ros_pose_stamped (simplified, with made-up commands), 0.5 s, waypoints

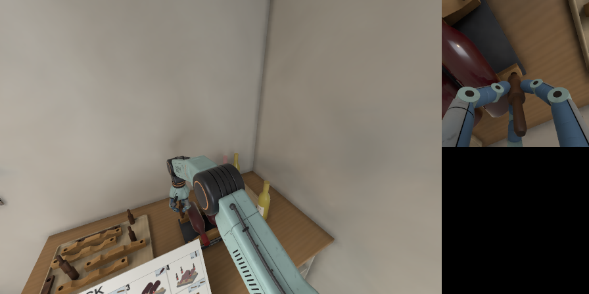R 656 82 117, 2 4 -100, 86 51 3, 18, tips 0 -17 146, 15 8 148, -16 8 147. Base. Camera 50 168 743, 80 -41 -44, -45 -89 0
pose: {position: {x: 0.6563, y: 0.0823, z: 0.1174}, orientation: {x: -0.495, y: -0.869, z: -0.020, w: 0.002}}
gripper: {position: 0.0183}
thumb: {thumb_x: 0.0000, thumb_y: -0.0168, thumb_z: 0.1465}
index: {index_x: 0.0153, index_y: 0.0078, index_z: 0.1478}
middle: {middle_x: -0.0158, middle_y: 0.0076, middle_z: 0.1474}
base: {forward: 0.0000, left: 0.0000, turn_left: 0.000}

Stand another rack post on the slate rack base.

pose: {position: {x: 0.6560, y: 0.0825, z: 0.1060}, orientation: {x: -0.495, y: -0.868, z: -0.037, w: -0.003}}
gripper: {position: 0.0034}
thumb: {thumb_x: 0.0000, thumb_y: -0.0097, thumb_z: 0.1432}
index: {index_x: -0.0026, index_y: 0.0020, index_z: 0.1390}
middle: {middle_x: 0.0014, middle_y: 0.0013, middle_z: 0.1387}
